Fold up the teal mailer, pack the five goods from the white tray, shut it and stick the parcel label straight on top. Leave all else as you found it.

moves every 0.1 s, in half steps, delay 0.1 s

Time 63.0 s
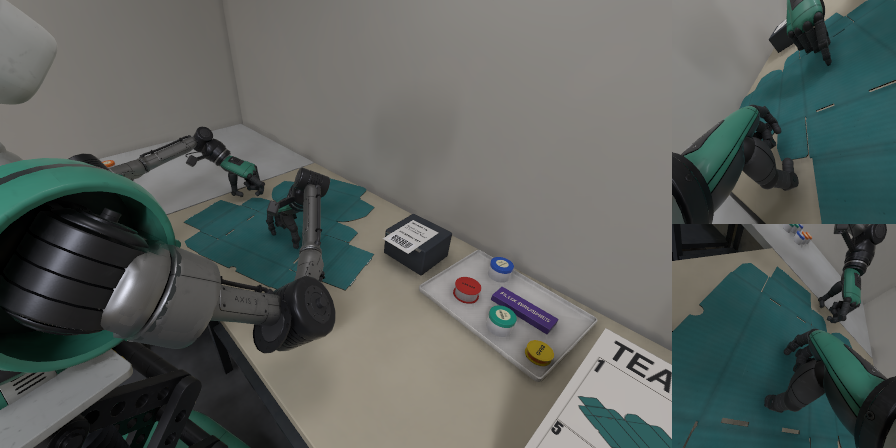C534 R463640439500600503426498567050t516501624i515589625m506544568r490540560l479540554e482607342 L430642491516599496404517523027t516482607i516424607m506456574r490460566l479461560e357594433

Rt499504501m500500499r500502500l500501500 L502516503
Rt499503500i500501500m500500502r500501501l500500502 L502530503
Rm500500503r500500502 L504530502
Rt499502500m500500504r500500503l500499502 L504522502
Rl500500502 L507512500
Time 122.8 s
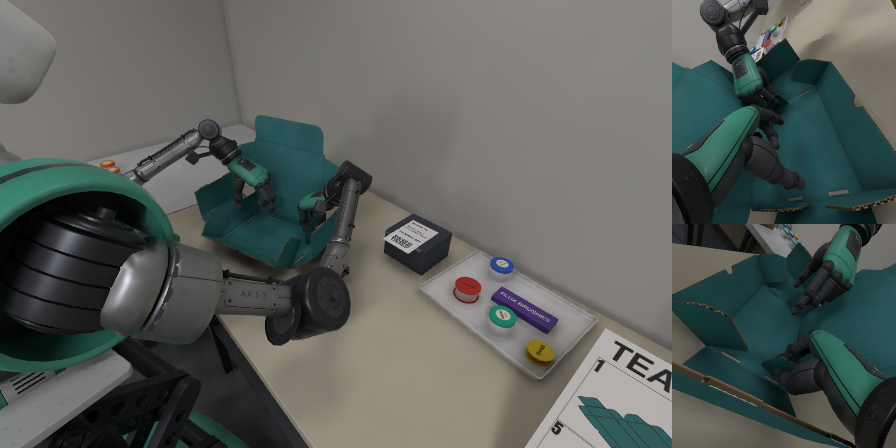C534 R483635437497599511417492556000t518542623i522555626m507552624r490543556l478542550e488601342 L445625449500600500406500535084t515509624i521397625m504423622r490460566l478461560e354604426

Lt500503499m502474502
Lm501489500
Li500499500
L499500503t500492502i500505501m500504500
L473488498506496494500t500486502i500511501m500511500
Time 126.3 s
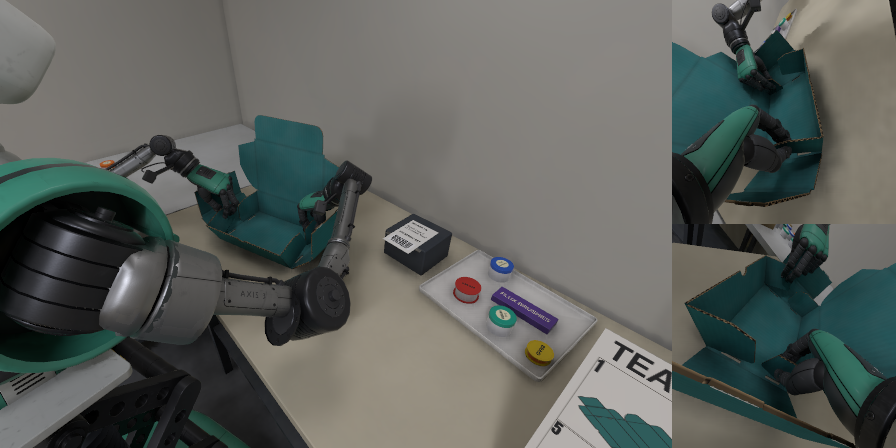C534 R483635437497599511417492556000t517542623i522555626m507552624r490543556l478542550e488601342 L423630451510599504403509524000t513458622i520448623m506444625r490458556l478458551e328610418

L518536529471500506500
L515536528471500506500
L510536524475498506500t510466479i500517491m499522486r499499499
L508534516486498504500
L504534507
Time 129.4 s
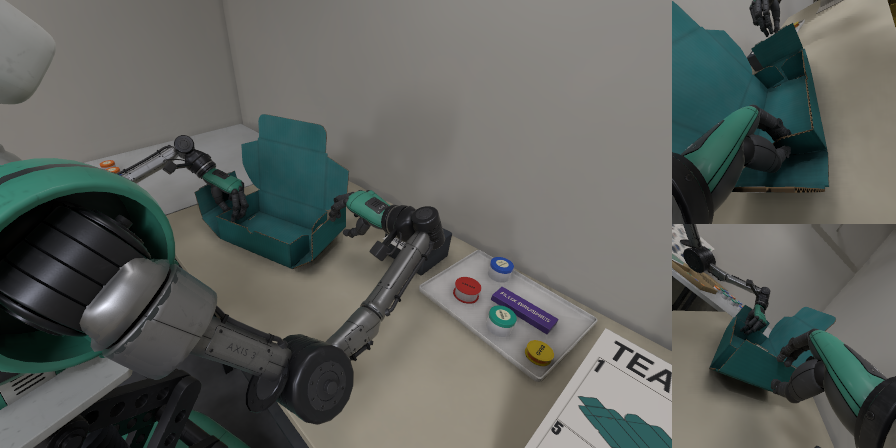C534 R504617413454572553449430551028t515525625i523569626m506569626r490540566l479539559e486611317 L426636456507598483403511521000t513457621i524449623m506444624r489457556l478458551e337609422

R518560480517512524500
R511540491511506514500
R506518501503502505500
hold
hold
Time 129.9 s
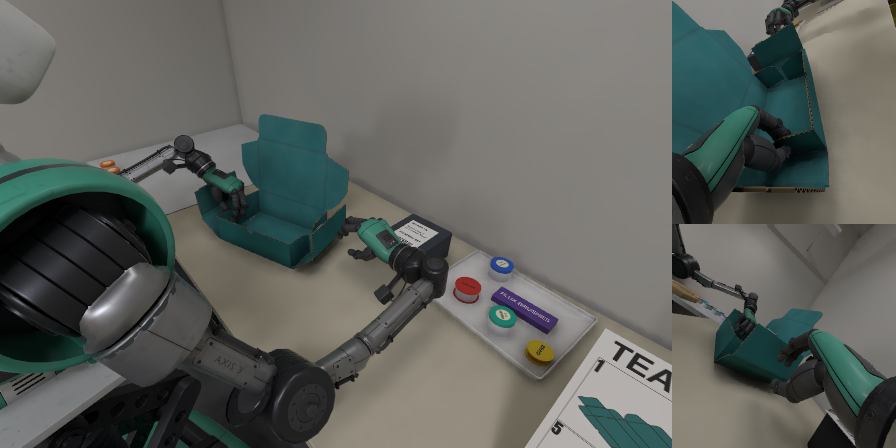C534 R505624410450561561461421547028t515525625i523569626m506569626r490540566l479539560e482615316 L426636456507598483403511521000t513457621i524449623m506444624r489457556l478458551e337609422

hold
hold
R503502505
R504502507
hold
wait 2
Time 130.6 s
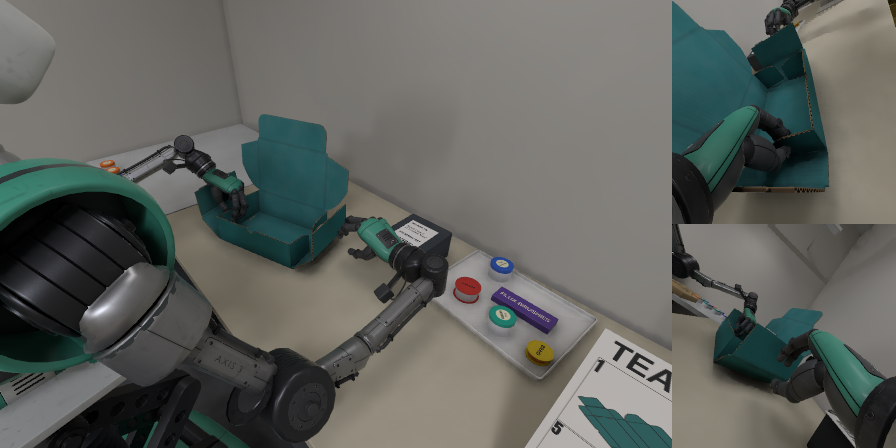C534 R505624410450561561460421547028t515525625i523569626m506569626r490540566l479539560e482615316 L426636456507598483403511521000t513457621i524449623m506444624r489457556l478458551e337609422

L503538501493500507500
L504538502487500510500
L504538502484500512500
L504540502482500513500
hold
L500540500490500511500
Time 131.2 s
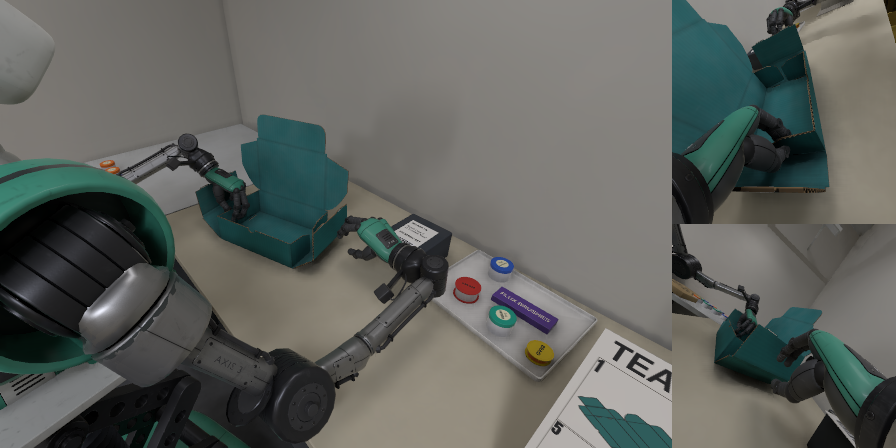C534 R506624410450561561460421547028t515525625i523569626m506569626r490540566l479539560e482615316 L426636456504597476403509520000t512456621i524449624m506443624r489457555l479459549e340608423

hold
hold
R480512524500494500500
R456516544500488500500
R446500553498484501500
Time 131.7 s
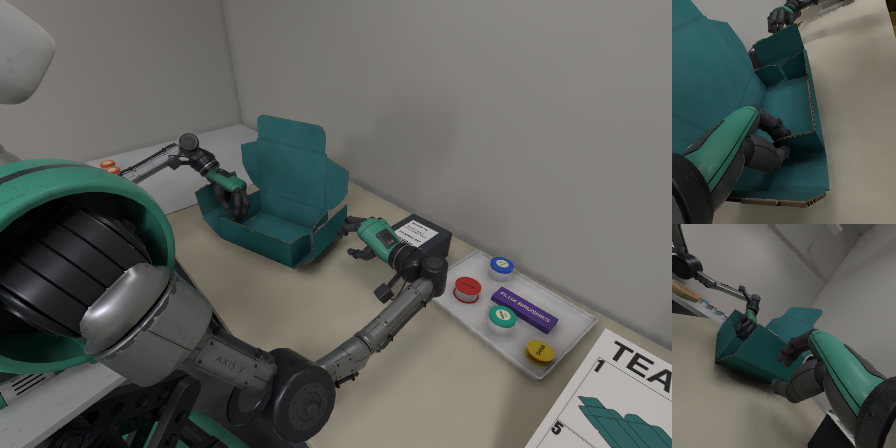C534 R502625412448561560459421545028t515525625i523569626m506569626r490540566l479539560e481616319 L426636456504597477402509520000t512456621i524449623m506443625r489457555l479459549e340608423

R448478549497482499500
R447472547494482494500
R444478546488482489500i501500500
R449488543485480483500i501500499
R459494540483480480500i501501499
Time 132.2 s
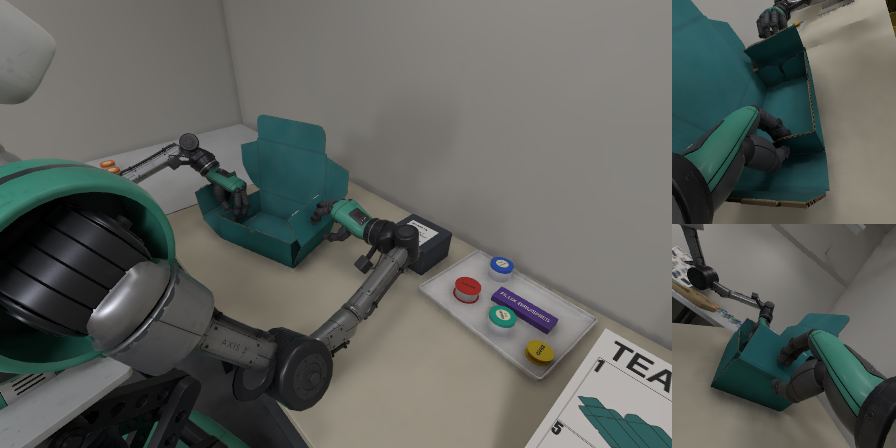C534 R487620423443567547448426542028t515525625i524568626m506569626r490540566l479539560e482613328 L426636456504597477402509520000t512456621i524449624m506443625r489457555l479459549e340608423

R474498530482484476500
R488502519481488474500e524472520
R494518509486492481500e518482506
R495536503490496487500i500500501
R492540505492500491500m501500500
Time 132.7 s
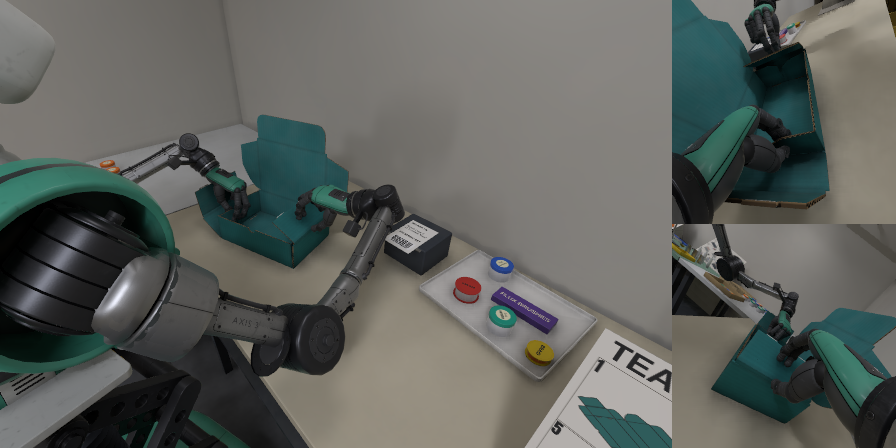C534 R481621427453583531430444543029t515525625i524569625m506569625r490540566l479539560e486608332 L426636456504597477402509520000t512456621i524449624m506443625r489457555l479459549e340608423

R492532510494500490500t499500500
R493526511493500488500
R496524509492500486500
R498524508490500487500
R500524507491500489500t500504500i499498500m500499500
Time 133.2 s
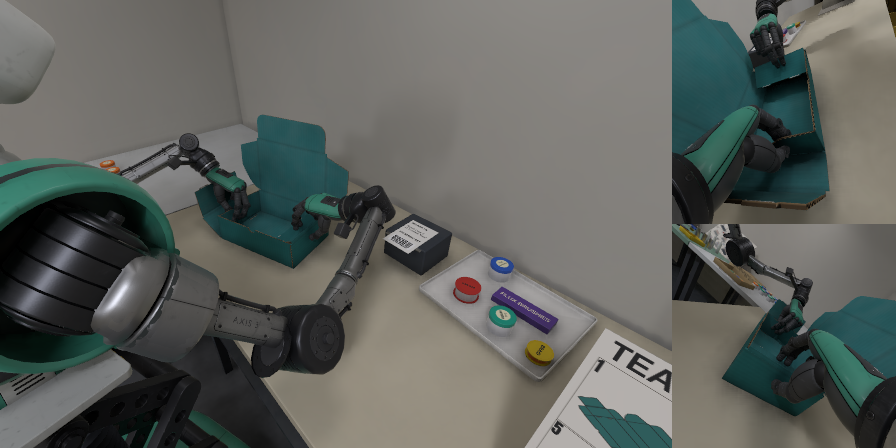C534 R479628428462589526424454547030t515525625i524570626m507570625r490540566l479539560e486608333 L426636456504597477402509520000t512456621i524449624m506443624r489457555l479459549e340608423

R503522505t500506500
R505520504t501508498i499494499m499496499
R505520504t501506498r500500499l500500499
R505520504m499496499r500500498l500500498
R503522505498500497500t501503499i500495499m500496499
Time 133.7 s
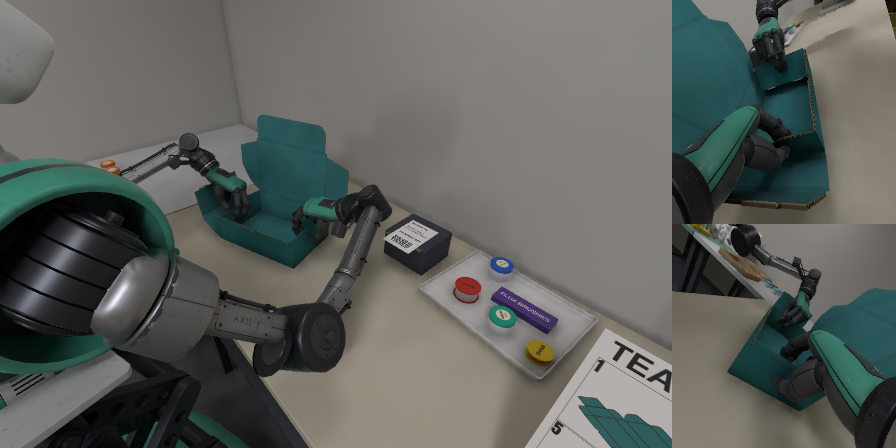C534 R480631427465591523423458548021t515531623i524567626m506568625r490540565l479539559e486608333 L426636456504597476402509520000t512456621i524449624m506443624r489457555l479459549e340608423

R501526506t501504500i500494499m500496499r500500498l500500498
R501528506495500496500t500505499m500496499
R501532506492500495500t500507499i499494499m500496499r500500499
R501534506488500489500t501509497i499494498m500496499l500501499
R501534506484502482500t501510497m500495499r500500499
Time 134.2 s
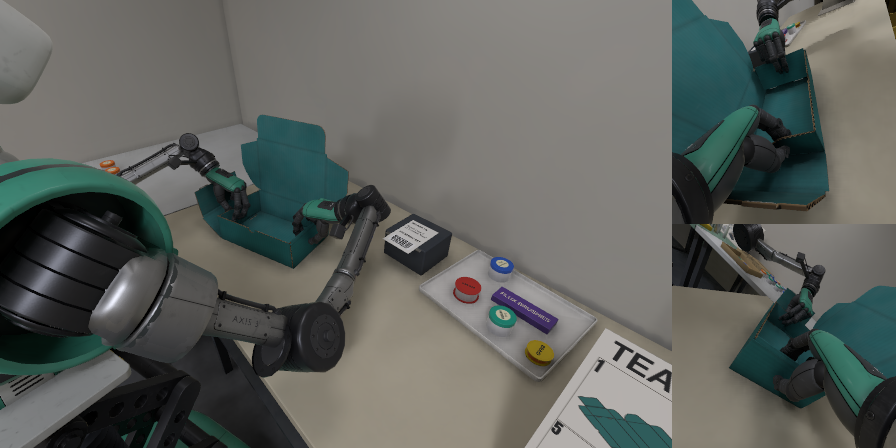C534 R480632427470593522421463548018t516533623i524565625m506565624r490541562l479539557e486608333 L426636456504597476402509520000t511456621i524449624m506443624r489457555l479459549e341607423

R500536507478502476500
R497536507477500474500t501511497i499493499m500495499
R499538506477500474500
R497538507478500476500t501513496i499492498m499494498l501500499
R497538507480500479500t501514496i499492498m499494498r500500503
